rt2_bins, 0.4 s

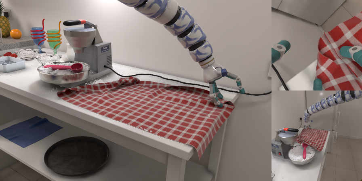R 839 -690 32, 17 -56 -81, -23 78 -58, 92, tips 0 -59 147, 40 30 146, -45 29 147. Camera -137 -893 406, 78 51 -36, 56 -83 3

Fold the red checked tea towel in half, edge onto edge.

0 130 129 128 128 128 128 58 128 128 128 135 129 128 125 129 127
